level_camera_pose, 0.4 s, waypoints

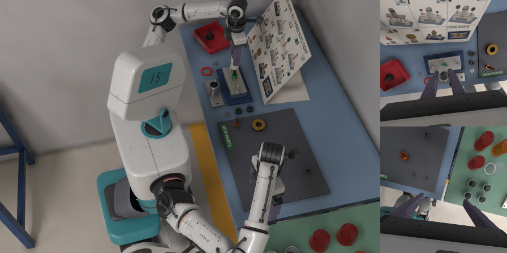R 173 1253 631, 0 100 0, 32 0 -95, 128. L 124 1277 1265, 0 100 0, 20 0 -98, 32. Base. Camera 1425, -4 81 59, 100 4 0
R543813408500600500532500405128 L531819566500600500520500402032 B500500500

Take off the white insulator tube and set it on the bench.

L527822586500600500520500402024
